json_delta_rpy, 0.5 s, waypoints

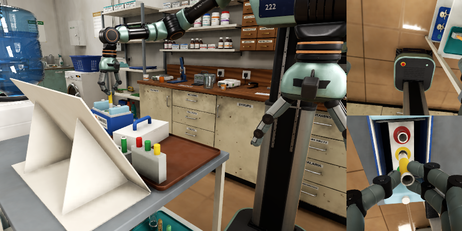R 415 -646 1027, 5 -1 -100, 98 -19 6, 4, tips 0 -11 145, 12 12 146, -12 9 146. L 618 131 1038, 0 0 -100, 0 -100 0, 126, tips 0 75 145, 12 -74 147, -12 -74 147. Base. Camera 1034 164 1201, -77 -57 -28, -60 80 0

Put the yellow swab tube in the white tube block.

{"right": {"position": {"x": -2.0, "y": -1.4, "z": -18.4}, "rotation": {"roll": 0.8, "pitch": -1.1, "yaw": 0.0}, "grip": 0.00, "thumb": {"thumb_x": 0.0, "thumb_y": 6.8, "thumb_z": -2.9}, "index": {"index_x": 0.0, "index_y": -7.7, "index_z": -2.9}, "middle": {"middle_x": 0.0, "middle_y": -3.9, "middle_z": -2.0}}, "left": {"position": {"x": 0.2, "y": -0.1, "z": -0.2}, "rotation": {"roll": 0.0, "pitch": 0.1, "yaw": 0.0}}, "base": {"forward": -0.1, "left": 0.2, "turn_left": 0.0}}
